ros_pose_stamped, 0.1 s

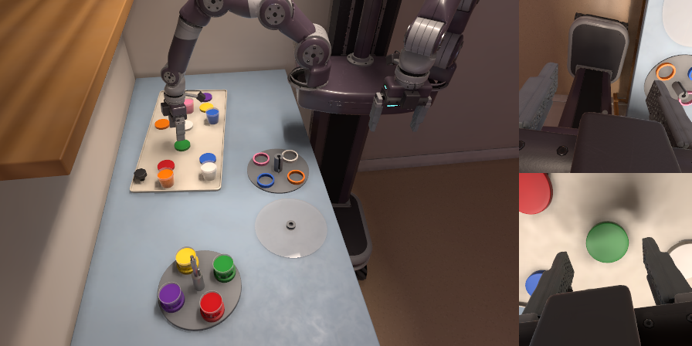R 77 -639 80, 6 -11 -99, -89 -46 0, 74. L 350 -7 323, 0 0 -100, 0 -100 0, 94. Base. Camera 1038 -337 853, -70 -1 -72, -1 100 0
right_pose: {position: {x: 0.0765, y: -0.6388, z: 0.0801}, orientation: {x: 0.853, y: -0.519, z: 0.053, w: 0.031}}
right_gripper: {position: 0.0736}
left_pose: {position: {x: 0.3497, y: -0.0065, z: 0.3231}, orientation: {x: -1.000, y: 0.000, z: 0.000, w: 0.000}}
left_gripper: {position: 0.0940}
base: {forward: 0.0000, left: 0.0000, turn_left: 0.000}

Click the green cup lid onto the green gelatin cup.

right_pose: {position: {x: 0.0766, y: -0.6388, z: 0.0750}, orientation: {x: 0.853, y: -0.519, z: 0.053, w: 0.031}}
left_pose: {position: {x: 0.3495, y: -0.0066, z: 0.3232}, orientation: {x: -1.000, y: 0.000, z: 0.000, w: 0.000}}
